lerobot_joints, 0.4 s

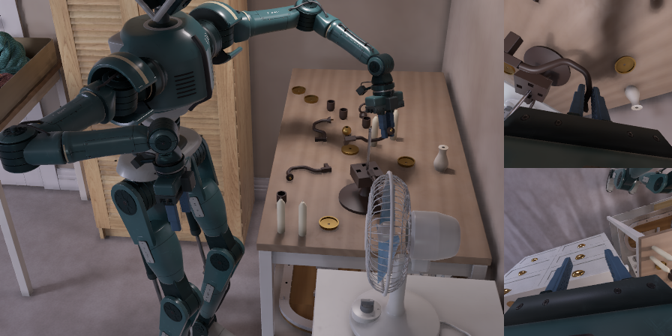R joints 77 95 -73 131 -88 88 -161, 316 -376 1071, 9 2 -100, -29 96 -1, 60. L joints 87 61 -105 80 101 -54 -16, 547 371 959, 26 -23 -94, 52 85 -6, 13. Torso joints 481. Base. Camera 1048 -1286 1940, -43 72 -54, 87 49 -3
{"right_j1.pos": 77.3, "right_j2.pos": 95.0, "right_j3.pos": -73.0, "right_j4.pos": 130.5, "right_j5.pos": -88.3, "right_j6.pos": 87.9, "right_j7.pos": -161.1, "right_grip.pos": 55, "left_j1.pos": 87.5, "left_j2.pos": 61.3, "left_j3.pos": -105.2, "left_j4.pos": 80.2, "left_j5.pos": 101.0, "left_j6.pos": -54.2, "left_j7.pos": -16.4, "left_grip.pos": 12, "t1.pos": 481.4, "forward.pos": 0.0, "left.pos": 0.0, "turn_left.pos": 0.0}

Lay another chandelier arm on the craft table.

{"right_j1.pos": 77.3, "right_j2.pos": 95.0, "right_j3.pos": -73.0, "right_j4.pos": 130.6, "right_j5.pos": -88.3, "right_j6.pos": 87.9, "right_j7.pos": -161.1, "right_grip.pos": 55, "left_j1.pos": 91.6, "left_j2.pos": 62.9, "left_j3.pos": -109.5, "left_j4.pos": 89.5, "left_j5.pos": 89.8, "left_j6.pos": -65.8, "left_j7.pos": -4.8, "left_grip.pos": 8, "t1.pos": 481.6, "forward.pos": -0.1, "left.pos": 0.1, "turn_left.pos": 0.0}
